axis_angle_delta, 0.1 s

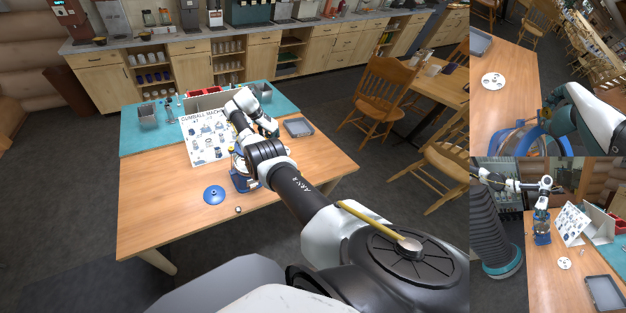R 556 -426 286, 0 0 -100, -56 -83 0, 18, tips 16 31 123, 23 63 124, 6 64 124, -10 40 63, -21 39 57. Base. Head -25 48. Camera 66 -37 838, 60 -28 -75, -42 -91 0

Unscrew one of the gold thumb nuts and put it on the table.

position: -0.2 -0.1 0.1; rotation: 0.01 0.00 1.00 11.5; gripper: 0.3; thumb: 0.2 2.4 -0.9; index: -0.2 -1.2 -0.4; middle: 0.0 -1.2 -0.4; ring: 0.0 0.0 -0.2; little: 0.1 0.0 -0.1
base: 0.0 0.0 0.0
head: 0.1 0.1
